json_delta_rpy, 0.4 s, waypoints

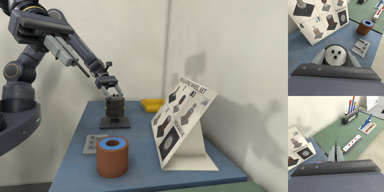R 439 -434 349, 62 -51 -59, -63 -77 0, 4. L 545 78 156, 45 -65 -61, -82 -57 0, 70. Base. Camera 520 -819 363, 19 96 -23, 98 -19 4

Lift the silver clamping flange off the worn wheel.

{"right": {"position": {"x": 0.0, "y": -0.1, "z": 0.0}, "grip": 0.00}, "left": {"position": {"x": -3.8, "y": 13.5, "z": 27.6}, "rotation": {"roll": 0.3, "pitch": 0.1, "yaw": 0.5}, "grip": 0.55}}
